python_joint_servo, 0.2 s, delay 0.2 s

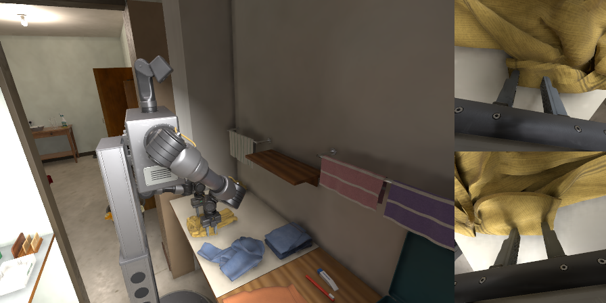R joints 44 -7 -107 71 -57 -38 68, 281 63 16, 0 8 -100, 100 7 0, 35. L joints -19 -1 1 103 2 -84 -90, 280 266 17, 0 0 -100, -100 -7 0, 35. Torso joints 933. Base. Camera 0 -971 874, 34 88 -33, 92 -38 -5
right.servo_j([0.761, -0.122, -1.875, 1.243, -1.001, -0.668, 1.187])
right.gripper.move(0.035)
left.servo_j([-0.332, -0.011, 0.019, 1.791, 0.042, -1.458, -1.566])
left.gripper.move(0.035)
torso.move(0.933)
base.move(0.000, 0.000, 0.000)

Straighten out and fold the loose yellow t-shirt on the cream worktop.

right.servo_j([0.760, -0.123, -1.873, 1.232, -1.000, -0.655, 1.179])
right.gripper.move(0.033)
left.servo_j([-0.332, -0.012, 0.024, 1.786, 0.040, -1.453, -1.569])
left.gripper.move(0.032)
